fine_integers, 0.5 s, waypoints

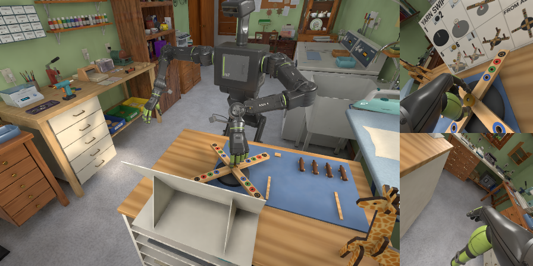R 396 -415 862, 0 0 -100, 100 0 0, 96, tips 15 -12 123, 21 106 124, 4 106 125, -13 107 122, -28 104 102. L 585 227 914, 0 0 -100, -85 -53 0, 12, tips 6 -28 124, 24 -66 126, 7 -44 70, -10 -40 62, -22 -41 56. Base. Camera 1193 465 1503, -69 -46 -56, -54 84 -3
39560,-41544,86211,-22210,-22189,-8,9600,1494,-1207,12305,2111,10566,12423,395,10634,12532,-1255,10670,12162,-2812,10438,10222,58458,22749,91401,27446,-15254,5,1202,644,-2811,12426,2411,-6621,12557,686,-4404,6958,-983,-4046,6198,-2189,-4077,5610,0,0,0

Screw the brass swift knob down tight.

39568,-41539,86211,-22215,-22192,4,9600,1492,-1200,12307,2112,10562,12425,393,10631,12533,-1256,10666,12164,-2814,10435,10224,58441,22785,91375,27441,-15263,-4,635,-356,-3143,12396,3422,-6302,12552,683,-4404,6969,-985,-4045,6202,-2168,-4078,5621,3,8,3
